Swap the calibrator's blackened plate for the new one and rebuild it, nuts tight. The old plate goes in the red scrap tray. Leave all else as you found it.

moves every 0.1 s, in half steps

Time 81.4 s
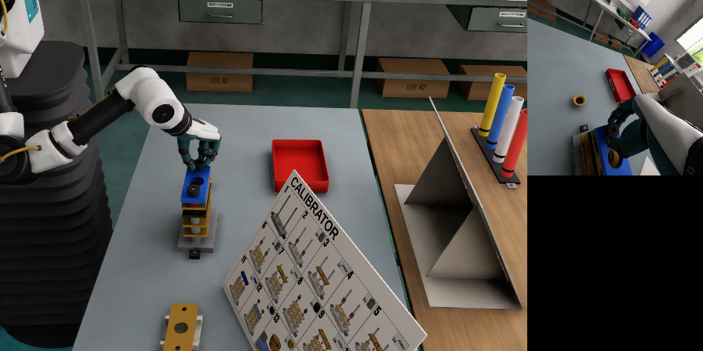C535 R469679515500600500566500575019t514529624i524562626m506563625r490543556l478542551e381661486

R500494500500458500500
R500494500500458500500
R500494500500458500500
R500494500500458500500m500487494
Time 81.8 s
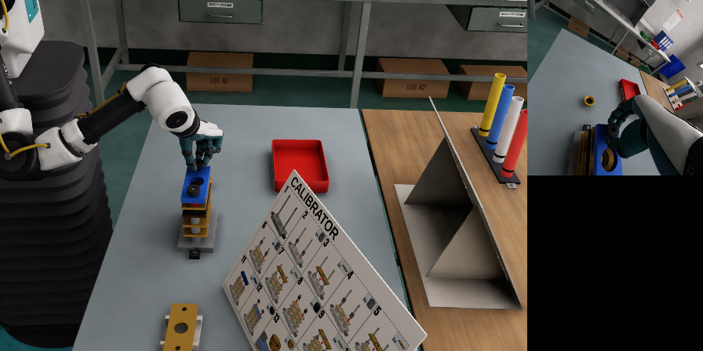C535 R469679515500600500542499591019t514529624i524562626m506563625r490543556l478542551e386659486

R500494500500458500500
R500494500498458501500
R500494500498460501500
R500492500498464501500
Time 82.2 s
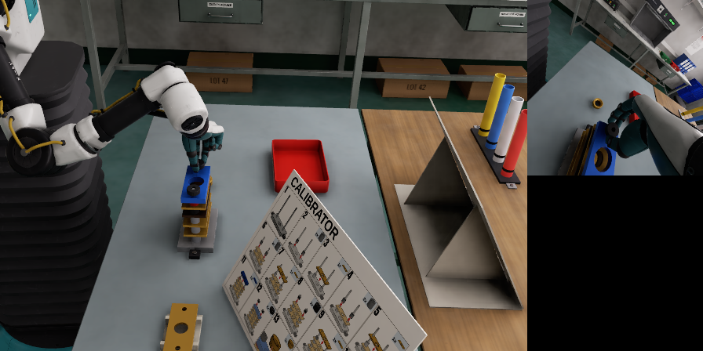C535 R469679515500600500516500599019t514529624i524562626m507563625r490543556l478542551e393658490

R498492501501472502500
R498494501500480500500
R498494501500488500500t503527490i497484494
hold
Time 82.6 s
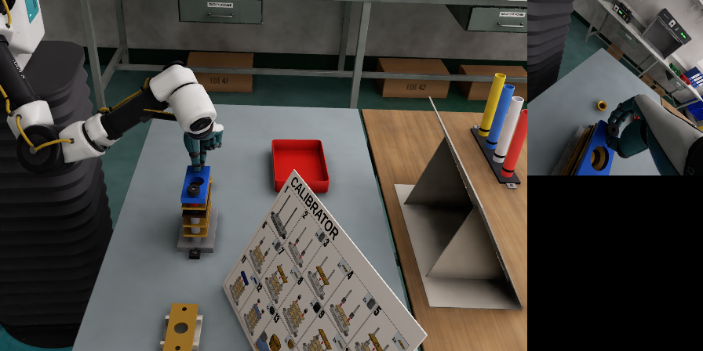C535 R469679515500600501503499600019t514529624i525562626m507563625r490543556l478542551e397657492

hold
R498494501498500501500
hold
hold
